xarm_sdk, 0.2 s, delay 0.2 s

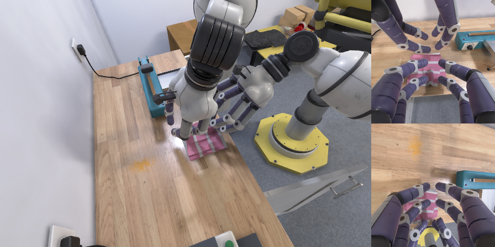R 948 -193 957, 14 -31 -94, -31 -92 26, 14, tips 29 -20 234, 29 20 235, -29 20 234, -29 -20 235. L 839 -149 932, 69 -33 -64, -45 -89 -3, 29, tips 29 27 235, 29 -27 235, -29 -29 235, -29 28 235. Camera 1152 144 1469, -34 -51 -79, -76 64 -8
right.set_servo_cartesian([948.1, -192.7, 956.7, 164.7, -12.7, -15.2])
right.set_gripper_position(59)
right.move_thumb(29.4, -20.1, 234.5)
right.move_index(29.5, 19.6, 234.6)
right.move_middle(-29.5, 20.2, 234.5)
right.move_ring(-29.5, -19.9, 234.7)
left.set_servo_cartesian([838.7, -148.8, 931.6, -177.5, -49.9, -28.4])
left.set_gripper_position(122)
left.move_thumb(29.5, 27.3, 234.8)
left.move_index(29.5, -27.3, 234.6)
left.move_middle(-29.5, -28.5, 234.6)
left.move_ring(-29.5, 28.0, 234.7)

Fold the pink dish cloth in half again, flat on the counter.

right.set_servo_cartesian([948.4, -192.6, 956.4, 164.7, -12.7, -15.2])
right.move_thumb(29.4, -20.1, 234.0)
right.move_index(29.5, 19.4, 234.9)
right.move_ring(-29.5, -20.0, 234.6)
left.set_servo_cartesian([835.9, -154.4, 931.9, -177.5, -49.9, -28.4])
left.set_gripper_position(125)
left.move_thumb(29.4, 27.6, 234.8)
left.move_index(29.5, -27.1, 234.3)
left.move_middle(-29.5, -27.5, 234.6)
left.move_ring(-29.5, 28.0, 234.4)
